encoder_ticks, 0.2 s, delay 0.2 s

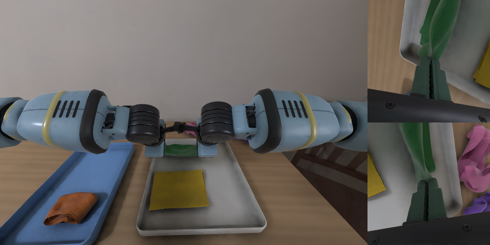R joints 140 26 -98 108 67 -77 -5, 590 -59 864, 56 6 -82, 83 1 56, 2. L joints 143 28 -103 109 68 -73 -3, 595 79 856, 56 -4 -83, -83 -1 -56, 2. Torso joints 255. Base. Head 0 32. Camera 249 0 1177, 85 0 -53, 0 -100 0
3639,2339,932,3274,2810,1176,1988,2,3675,2362,871,3283,2821,1220,2008,2,255,0,0,2048,2048,2412

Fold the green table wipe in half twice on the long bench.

3612,2350,900,3356,2730,1172,2074,1,3658,2369,837,3359,2743,1219,2097,0,255,0,0,2048,2048,2413
